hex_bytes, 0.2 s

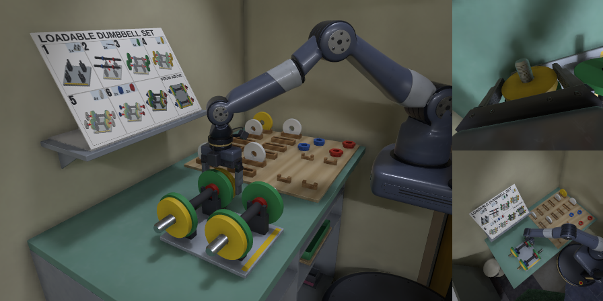R -26 436 824, -1 100 0, 82 0 -57, 101. Base. Camera 517, -1 37 93, 100 3 0

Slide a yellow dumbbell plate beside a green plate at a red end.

7C07F880C8008008002BA800800800
